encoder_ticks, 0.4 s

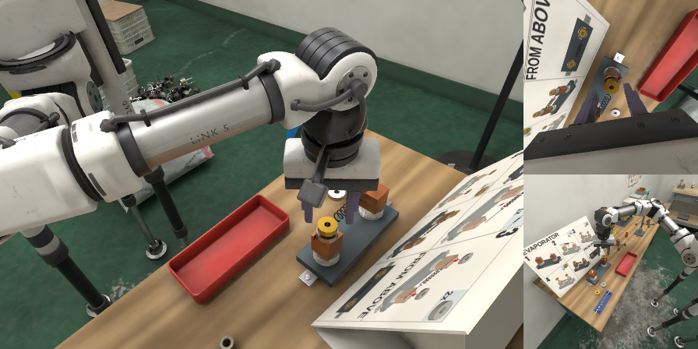R joints 43 107 -83 102 108 -92 121, 721 90 126, 1 1 -100, -87 -49 -1, 46. Torso joints 530. Camera 870 -199 527, -48 53 -70, 80 60 -10
2537,3266,1103,3210,3279,998,3427,46,530

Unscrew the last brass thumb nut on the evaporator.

2536,3259,1082,3219,3267,1018,3513,44,530
